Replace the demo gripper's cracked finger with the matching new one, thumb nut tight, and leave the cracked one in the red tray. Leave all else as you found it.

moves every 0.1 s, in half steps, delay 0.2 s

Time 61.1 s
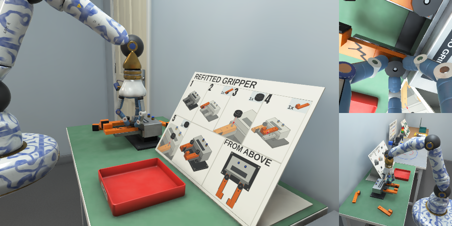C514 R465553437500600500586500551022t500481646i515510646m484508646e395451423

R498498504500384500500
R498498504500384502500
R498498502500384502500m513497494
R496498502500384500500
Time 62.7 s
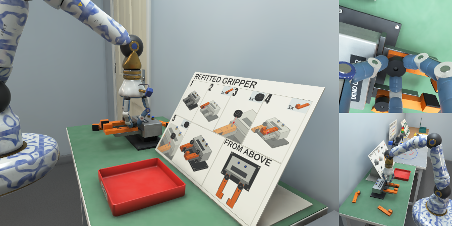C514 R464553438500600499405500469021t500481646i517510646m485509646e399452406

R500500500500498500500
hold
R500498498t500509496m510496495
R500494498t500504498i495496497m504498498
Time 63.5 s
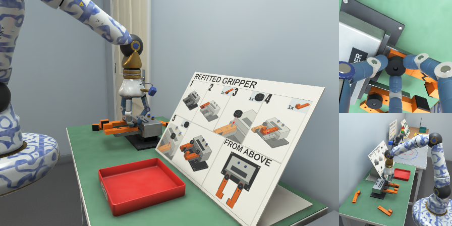C514 R464551437500600500406500465024t500479647i518510646m483510646e399452404

R500492502500616500500t500496500i504502500m496502500
R500496502500616500500t500495500m495502500
R500498502500614500500i503502500m495502500
R500500502500616500500
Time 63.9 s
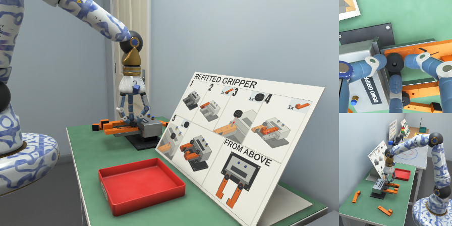C514 R464549438500600500410500543030t500476647i520512646m481511646e397451409

R502500502500616500500
R502500500500614500500
R502498500500616500500
R502498500500616500500e499500506
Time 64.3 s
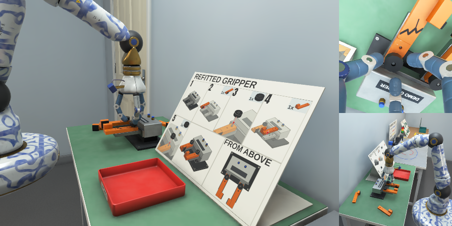C514 R464549438500600500475500597036t500474647i522513646m477513646e396450412

R502500500500616500500
R502502498500616500500
R502500500500616500500
R500498498500616500500
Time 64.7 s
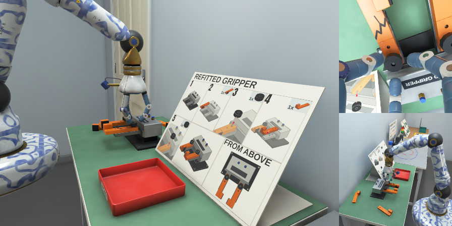C514 R464549438500600500559500581036t500474647i523513646m477513646e396450414

R500500498500616500500
R500500498500616500500
R500500498500616500500
R498500498500614500500
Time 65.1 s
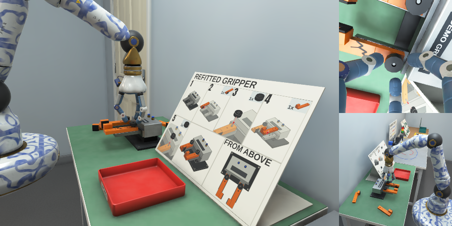C514 R465549438500600500600500505036t500474647i523513646m477513646e395450417

R498500498500616500500
R500500498500616500500
R500500500500616500500
R498498500498616500500
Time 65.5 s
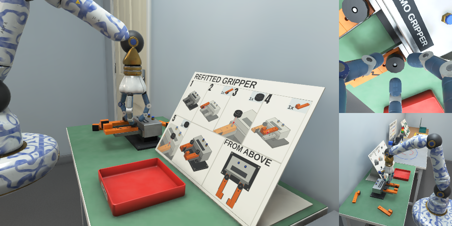C514 R465549437500600501568501427036t500474647i523513646m477513646e394450420

R498498500498616500500
R498500500500614498500
R498500500500614498500
R498500502500616500500
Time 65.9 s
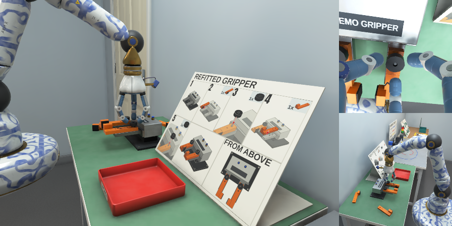C514 R464549438500600500487500401036t500474647i523513646m477513646e393450423

R498500502500616500500e499500506
R500500500498592500500
R500502500500562500500
R500504502500544500500
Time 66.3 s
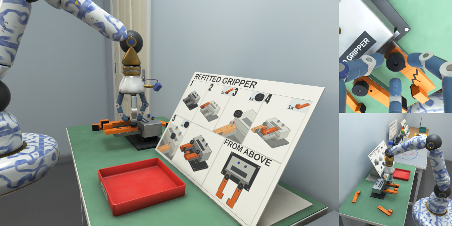C514 R464550438500600500417500445036t500474647i523513646m477513646e393450424

R500504500500540500500e497504528
R498504500500540500500e491510561
R498504502500536500500e489516579
R500506502498524500500e495516562
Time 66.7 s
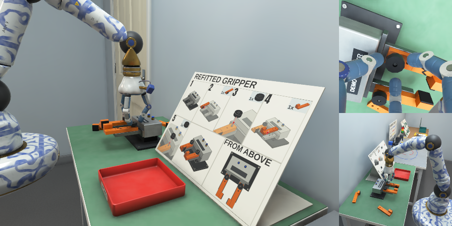C514 R464550437500600501403500477036t500474647i523513646m477513646e392451431

R502510500
R500510498
hold
hold
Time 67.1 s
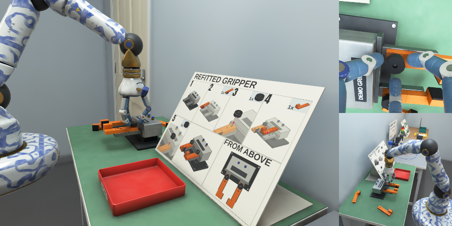C514 R464552438500600500400500492036t500475646i523513646m477513646e391453439

hold
Rt500504500i497498500m504498500
Ri492495500m508496500
Rt500504500i497498500m504498500
Rt500499500i496498500m504498500
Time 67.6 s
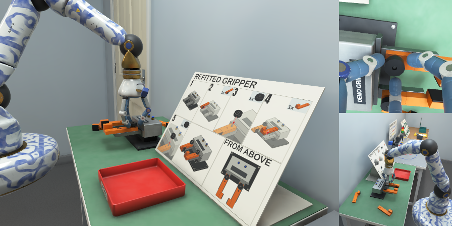C514 R464553438500600500400500492030t500477646i520511646m480511646e391453439

R500500500t500502499i498499499m501499499
Rt500505498i494496497m505497497
R502500500500478500500
R502500500500432500500
R502500500502398500500t500505498i494495497m504498498
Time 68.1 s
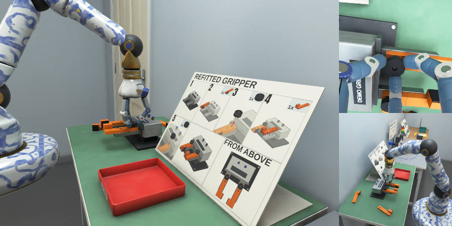C514 R464553438500600500401500485024t500478646i517511646m485509645e392453439

R502500498502384500500t500506498i492494496m506497498
R502498500500384500500t500506498i491493496m507496497
R502498500500384500500t500507498i490492495m509495496
R502500500500384500500t500508497i489491494m511494495
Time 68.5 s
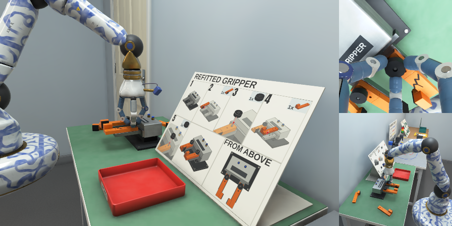C514 R464553437500600500444500417023t500480646i516511646m485509645e393452434

R502500500500384500500i489490494m512493494
R500500502500384500500
R502500502502384500500
R502500502502384502500
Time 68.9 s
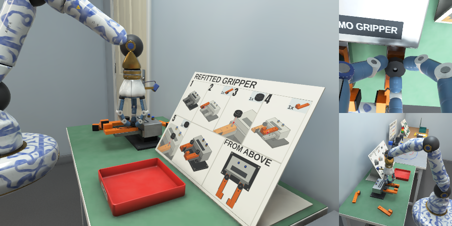C514 R464553437500600500528500404022t500480646i516511646m485509645e393451430

R500500502500384502500
R500500504500384500500
R500500504500384500500
R500500502500384500500
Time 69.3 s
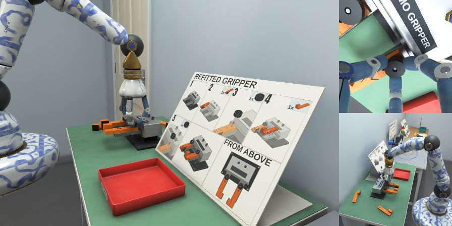C514 R465553437500600500592500460022t500480646i516511646m485509645e394451426

R500500502500386502500
R498500502500384502500i491491494m513495494
R498500502502384500500
R498500502502384500500
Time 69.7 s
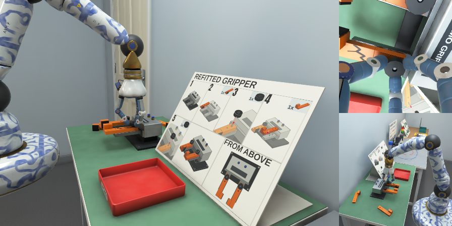C514 R465553438500600500589500545022t500480646i516510646m485509645e395450423

R498500502500384502500
R498500502498384502500
R496500502500384500500
R496500500500384500500
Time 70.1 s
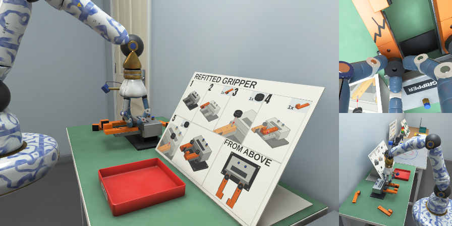C514 R465552438500600500522500598022t500479646i516510645m485509645e396450420

R498500500500384500500
R498500500500384502500
R498500498500384502500
R498500498500386500500
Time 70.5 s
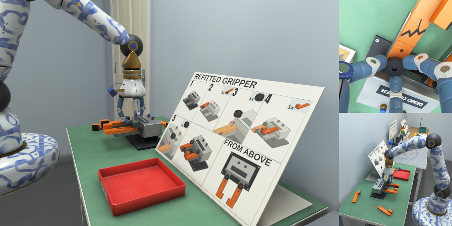C514 R464552438500600500438500579022t500479646i517510645m486509645e396450417

R498500498500386500500
R500500498500398500500e501502494
R500500498500426500500t500509496m510494495
R500500498500450500500
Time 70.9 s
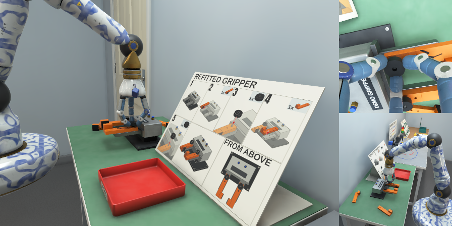C514 R464552438500600500400500508022t500479646i517510646m486509645e396450415

R500500498500458500500e506502485
R500502500500460500500t500508496i490493495m509495495e516506454
R500502498500460500500t500507497i491494496e525514428
R502500498502474500500t500508496i489493495m509494495e519514444
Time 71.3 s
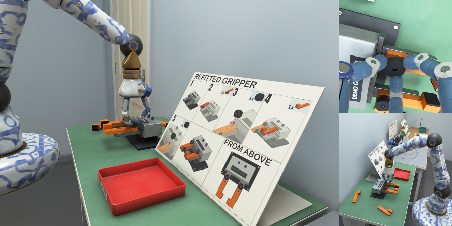C514 R464552438500600500404500472022t500479646i517510645m486509645e398451410

R502500500502490500500t500509497m510494495
Ri490492495
hold
Rt500507497i491493495m509494495
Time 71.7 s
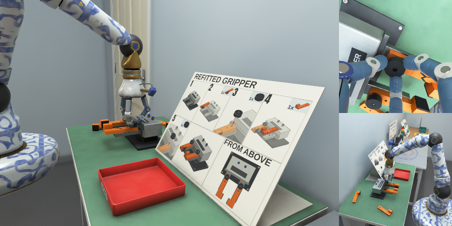C514 R464552437500600500408500461022t500480646i516510646m486509645e400453403

R500496500t500503498i496497498m504498498
R500490500500504500500t500499500i501500500m499500500
R500486500500540500500t500499500i501501500
R498486500500586500500t500498500i501501500m499501500
R498490502500610500500t500498500i502501500m498501500
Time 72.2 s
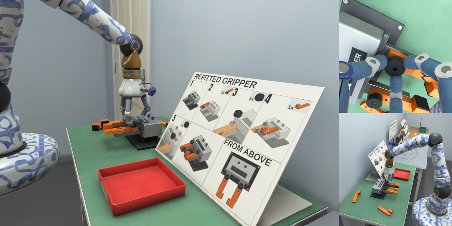C514 R464551437500600500406500466025t500479646i518511646m484510645e399452404

R500494502500614500500t500497500i504502500m495502500
R502496502500616500500t500497500m495502501
R502498502500616500500i503501500m495502501
R500500502500616500500
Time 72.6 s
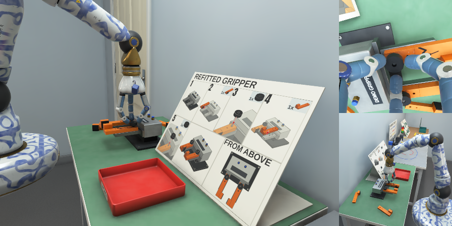C514 R464549438501600500411500545030t500476646i520512646m481511645e397451409

R500500500500614500500t500499501i502500501
R502500500500616500500
R504500500500616500500
R502500500500616500500
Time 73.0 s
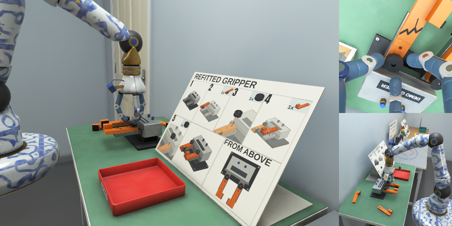C514 R464549438500600500478500597036t500474646i523513646m478513646e396450412

R502498500500614500500
R500498500500616500500
R500500498500616500500
R500502498500616500500
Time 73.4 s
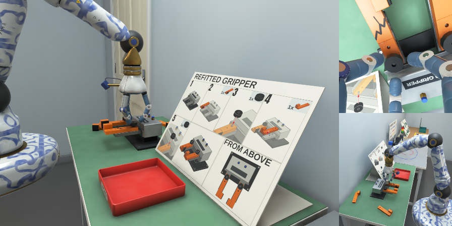C514 R465549438500600500561500579037t500474647i523513647m478513646e395450415

R502500498500616500500e500500504
R500500500500616500500
R498500498500616500500
R498500500500616498500
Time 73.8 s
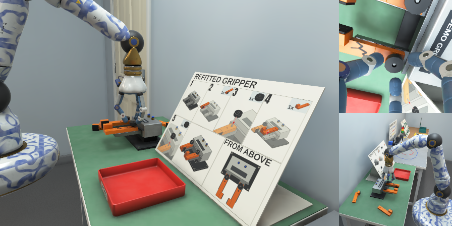C514 R465549438500600500600500503037t500474647i523513647m478513646e395450417

R500500498500616498500
R500498498500614500500
R498498498500614500500
R498500500500616500500
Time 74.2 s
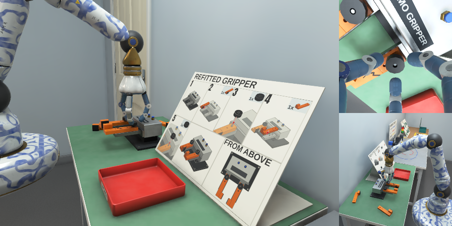C514 R465550437500600500566500425037t500474647i523513647m478513646e394450420

R498500500500616500500
R500500500500616500500
R498500500498616500500
R498500500498616500500
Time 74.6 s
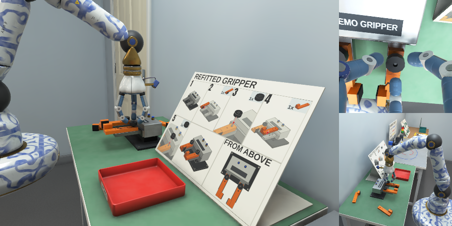C514 R464549437500600501485501401037t500474647i523513647m478513646e393450422

R498500502500612498500
R500500502500590498500
R500502502500560500500
R500504500500542500500
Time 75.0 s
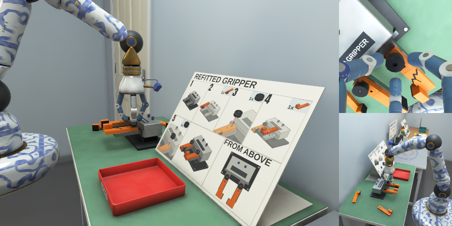C514 R464550437500600501416501446037t500474647i523513647m478513646e392450425

R500504500500540500500e499504526
R498504500500540502500e493510560
R500504502498536500500e491516577
R500506502498522500500e493516558
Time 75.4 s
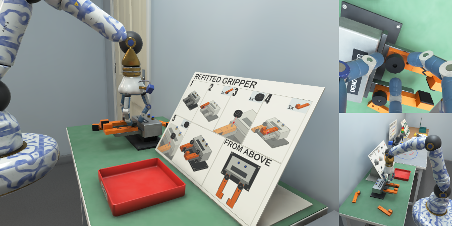C514 R464550438500600501402500478037t500474647i523513647m478513646e392451432

R500512500
R500510498
R500504498t500499500
hold
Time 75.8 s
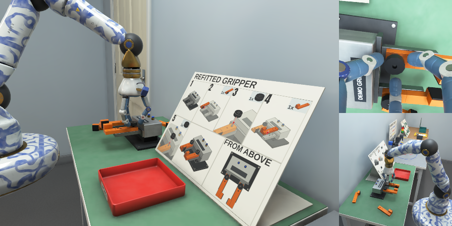C514 R464552438500600500400500492036t500475646i523513647m478513646e391453439

Rt500498500
Rt500502500i497498499m502499500
Rt500504501i495497500m503498501
hold
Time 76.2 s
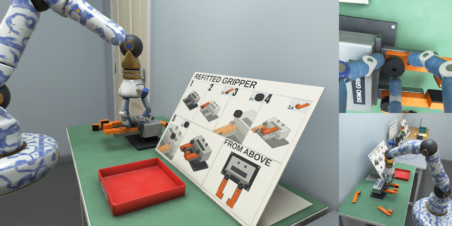C514 R464553438500600500400500491035t500475646i523513647m478513646e391453439

Rt500505500i496498500m504498500
Rt500501500i495498500m505497500
Rt500504498i497498498m504498498
Rt500507497i493496496m507496496
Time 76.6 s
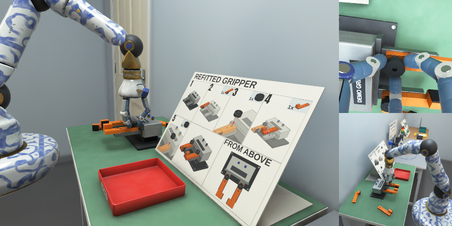C514 R464553438500600500400500491026t500479647i518510647m482510647e392453439

Rt500511495i489494494m510494494
R500498500500492500500i490494495m509495495
R500498500500452500500m508495496
R502498500500408500500t500508497i493495496m506496497
R502498498500388500500i493494496m507496497
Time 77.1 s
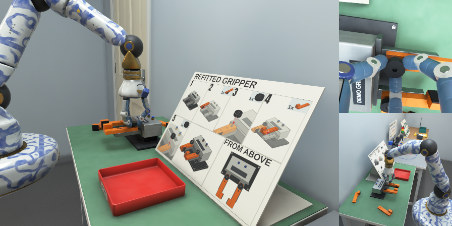C514 R464553438500600500401500484022t500480646i516510646m484509645e392453438

R502498500502384500500t500509496i491492495m508495496
R500498500502384500500t500510496i490491495m511494495
R500498500500384500500i490490494m511493494
R502498500500384500500
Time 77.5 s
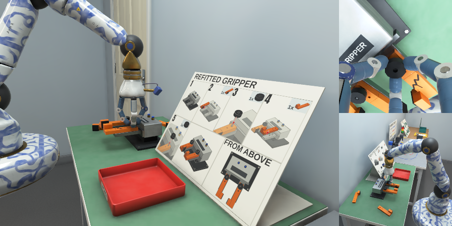C514 R464553437500600500445500416022t500481646i515511646m484510646e393452433

R502498500502384500500
R502498502502384500500
R502498502500384500500
R500498502500384500500
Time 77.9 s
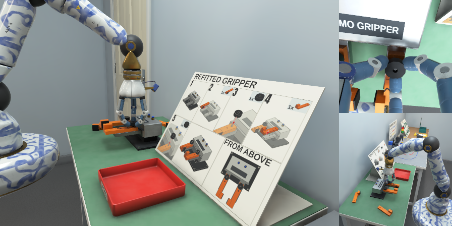C514 R464553437500600500530500405021t500481646i515511646m484509646e393451429

R500498502500384500500
R500498502500386500500
R500498502500384502500
R500498504500384502500
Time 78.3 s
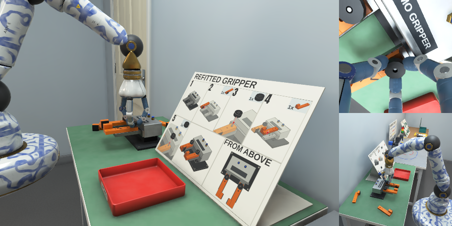C514 R464553437501600500592500462021t500481646i515511646m484509646e394451426

R500498504500384500500i492489494m512494494
R498498502500384500500
R498498502500384502500
R498498502500384502500
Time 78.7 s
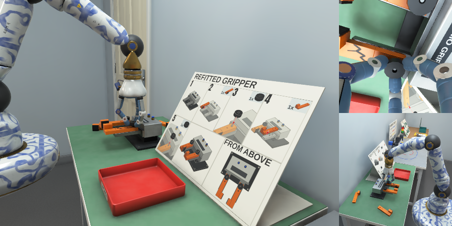C514 R465553438501600500588500547021t500480647i515510645m484509646e395451423

R498498502502384500500
R498498502502384500500
R498498500500384500500
R496498500500384500500
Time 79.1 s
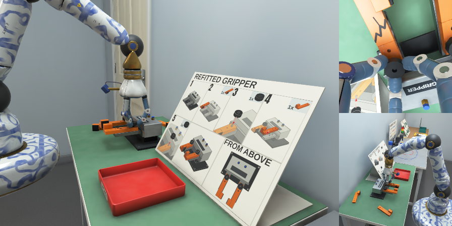C514 R464553438500600501520499598021t500480647i515509645m484509646e395450420

R496498500500384500500
R498498498500384502500
R498498498500384502500
R498498498500384500500
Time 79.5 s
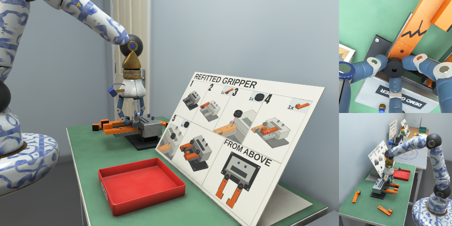C514 R464553438500600500437500578021t500480647i516509645m484509645e396451417

R498498498500390498500t500512494m509494495
R500498498500416500500
R500500498500444500500
R500500500500458500500
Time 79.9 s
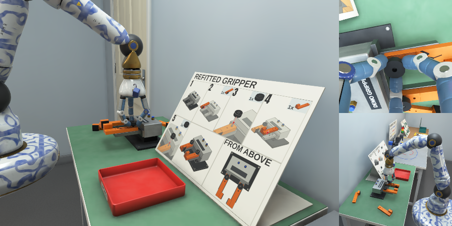C514 R464552438500600500400500506021t500480646i516509646m485509645e396451414

R500502500500460500500e509504473
R500502500500460500500e521510438
R500498498500468500500e520514434
R500496498502484500500
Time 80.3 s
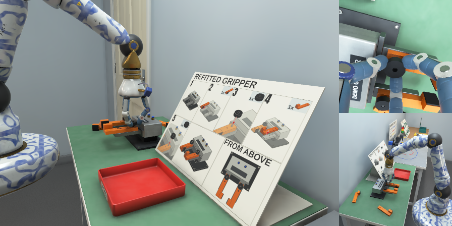C514 R464553438500600500404500472021t500480646i517509646m485510645e399452407

hold
R500500500500500500500t500511495m508493495
hold
hold
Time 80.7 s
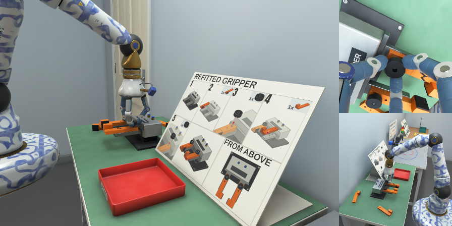C514 R464552437500600500408500461021t500480646i516509645m485510645e400453403

R500498500
R500494500
R500492500
R500490500i490492494m507493496
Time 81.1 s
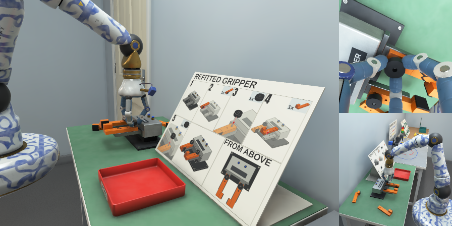C514 R464552437500600500408500461021t500480646i516509645m485509645e400453403

R500488500
R500488500e499500492
R500490502
R500494500
